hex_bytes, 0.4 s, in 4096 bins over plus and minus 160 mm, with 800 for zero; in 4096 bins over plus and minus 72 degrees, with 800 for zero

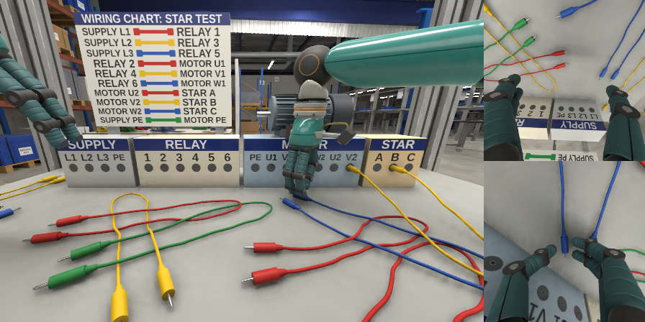R 133 151 355, 0 100 2, -68 1 -74, 23, tips 0 -20 145, 12 19 147, -12 19 147. L -309 24 229, 0 98 20, -100 1 -1, 126, tips 0 75 145, 12 -74 147, -12 -74 147. Base. Head 0 15. Camera 183, 0 26 97, 100 0 0

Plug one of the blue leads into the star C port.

80A80E8BF8008017F5D28800800800800800800800800800800800800800800800000800800800800800800800800800800800800800800
